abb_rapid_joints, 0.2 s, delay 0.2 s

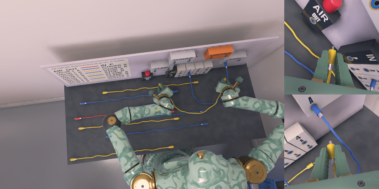R joints 108 58 -100 126 81 -108 -49, 547 -298 211, 63 -30 -71, -43 -90 0, 13. L joints 96 26 -101 111 59 -92 -18, 585 63 139, 74 -5 -67, 39 -78 49, 13. Torso joints 251. Base. Camera 280 216 1305, 23 -3 -97, -13 -99 0
T_ROB_R: MoveAbsJ [108.5,57.8,-100.0,126.3,80.6,-107.6,-49.2], vmax, fine, tool0;
T_ROB_R: g_MoveTo 12.7;
T_ROB_L: MoveAbsJ [96.1,26.2,-100.9,110.9,59.0,-92.0,-18.5], vmax, fine, tool0;
T_ROB_L: g_MoveTo 13.1;
Set_torso [251.4];
Set_base [0.0,0.0,0.0];

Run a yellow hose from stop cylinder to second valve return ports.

T_ROB_R: MoveAbsJ [106.7,72.0,-94.5,121.1,74.1,-81.8,-88.4], vmax, fine, tool0;
T_ROB_R: g_MoveTo 0.0;
T_ROB_L: MoveAbsJ [90.3,16.1,-101.3,100.4,42.2,-74.2,-26.5], vmax, fine, tool0;
T_ROB_L: g_MoveTo 0.0;
Set_base [0.1,0.0,0.0];
